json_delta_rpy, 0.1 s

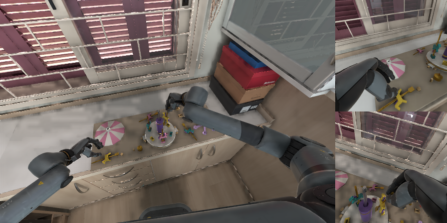R 578 -68 189, -2 37 -93, 100 7 0, 0, tips 17 40 123, 24 54 124, 6 50 124, -13 40 63. L 440 295 87, 5 -46 -88, -99 -12 0, 22, tips 16 -28 124, 25 -66 124, 6 -66 125, -13 -40 67. Base. Camera 126 -9 731, 63 -7 -78, -12 -99 0

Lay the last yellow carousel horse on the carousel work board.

{"right": {"position": {"x": 4.7, "y": -5.3, "z": 0.0}, "rotation": {"roll": 1.0, "pitch": -0.1, "yaw": -2.0}}, "left": {"grip": 0.24}}
